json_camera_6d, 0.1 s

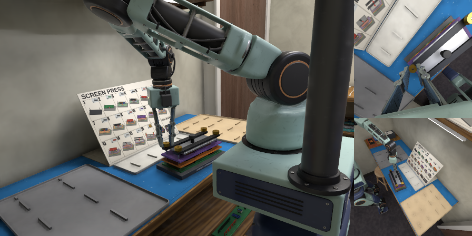R -38 75 887, 5 96 28, 96 -12 26, 23. Base. Camera 430, -5 -96 -28
{"arm": {"position": [-0.038, 0.075, 0.887], "rotation": [-0.280, -0.251, 0.926, 0.959, -0.125, 0.256], "gripper": 0.023}, "base": [0.000, 0.000, 0.000]}

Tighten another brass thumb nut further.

{"arm": {"position": [-0.038, 0.075, 0.887], "rotation": [-0.281, -0.251, 0.926, 0.958, -0.125, 0.257], "gripper": 0.000}, "base": [0.000, 0.000, 0.000]}
